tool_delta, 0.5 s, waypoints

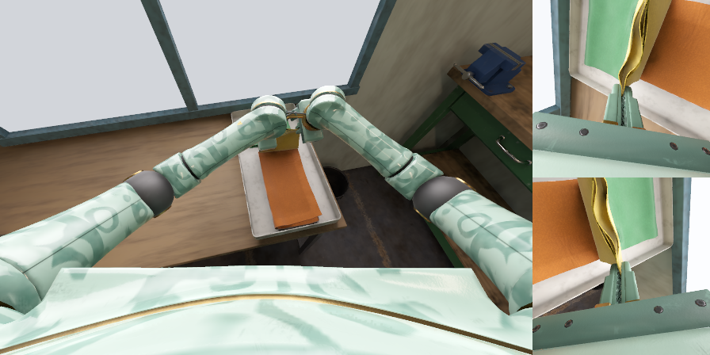R 109 482 460, -13 85 51, -18 -53 83, 3. L -14 485 434, -9 85 52, 18 53 -83, 3. Base. Head 0 60. Camera 1408, 0 87 50, 100 0 0

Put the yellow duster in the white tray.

R498401515482500500499 L501598513518500500497 B500500500
